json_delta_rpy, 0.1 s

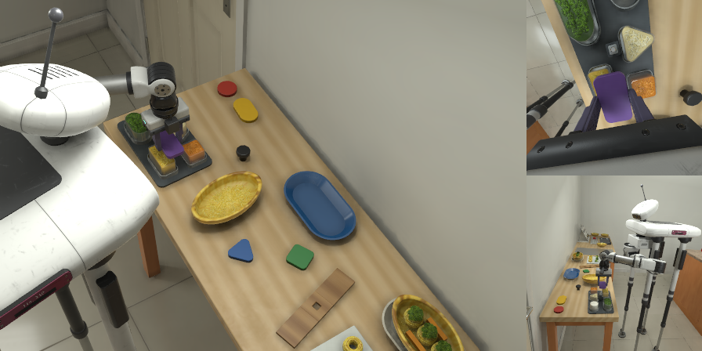R 521 184 98, 1 0 -100, 98 -20 1, 49. Base. Camera -113 -763 1418, 45 42 -79, 73 -69 5

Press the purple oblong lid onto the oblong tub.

{"arm": {"position": {"x": -5.0, "y": 2.5, "z": -8.6}, "rotation": {"roll": 0.2, "pitch": 0.2, "yaw": 0.3}, "grip": 0.32}}
